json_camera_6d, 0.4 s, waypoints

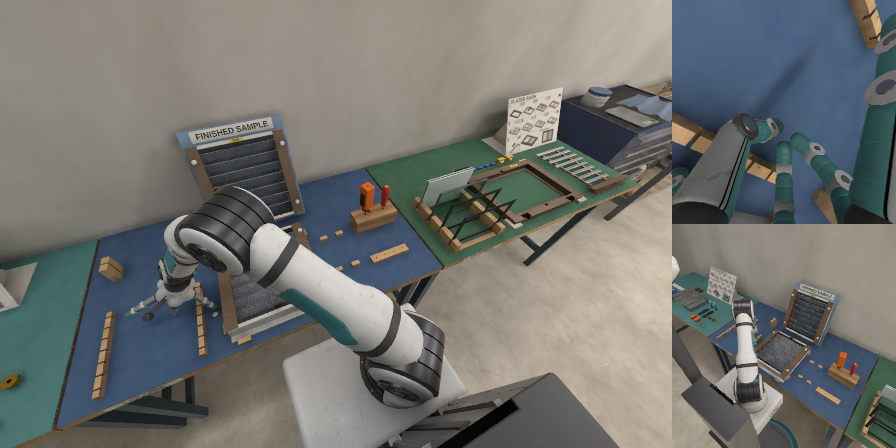R -528 252 815, -47 55 69, -23 -83 51, 13, tips 0 -14 147, 113 -37 129, 9 12 146, -8 12 146, -113 -36 129. Base. Camera 845, 0 -64 -76
{"arm": {"position": [-0.528, 0.252, 0.815], "rotation": [-0.855, -0.079, -0.513, -0.227, -0.831, 0.508], "gripper": 0.013, "thumb": [0.000, -0.014, 0.147], "index": [0.113, -0.037, 0.129], "middle": [0.009, 0.012, 0.146], "ring": [-0.008, 0.012, 0.146], "little": [-0.113, -0.036, 0.129]}, "base": [0.000, 0.000, 0.000]}

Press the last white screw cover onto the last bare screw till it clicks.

{"arm": {"position": [-0.522, 0.264, 0.810], "rotation": [-0.855, -0.080, -0.513, -0.226, -0.831, 0.508], "gripper": 0.013, "thumb": [0.000, -0.015, 0.147], "index": [0.112, -0.037, 0.129], "middle": [0.009, 0.012, 0.147], "ring": [-0.008, 0.012, 0.146], "little": [-0.112, -0.036, 0.129]}, "base": [0.000, 0.000, 0.000]}
